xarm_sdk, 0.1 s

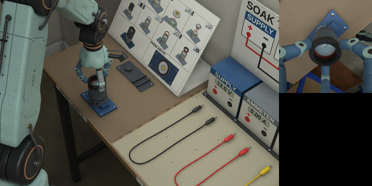R 412 -94 104, 0 0 -100, -85 52 0, 54, tips 0 -35 146, 30 17 146, -31 18 146. Base. Camera -595 -373 1169, 67 9 -73, 14 -99 0
arm.set_servo_cartesian([412.2, -94.4, 104.2, -179.8, 0.0, -121.2])
arm.set_gripper_position(326)
arm.move_thumb(0.0, -35.2, 146.0)
arm.move_index(30.1, 17.0, 146.2)
arm.move_middle(-31.3, 17.8, 146.4)
base.move(0.0, 0.0, 0.0)

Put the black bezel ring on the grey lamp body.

arm.set_servo_cartesian([412.2, -94.4, 102.2, -179.8, 0.0, -121.3])
arm.set_gripper_position(237)
arm.move_thumb(0.0, -28.4, 144.0)
arm.move_index(20.9, 11.7, 143.2)
arm.move_middle(-22.1, 12.6, 144.2)
base.move(0.1, 0.0, 0.0)
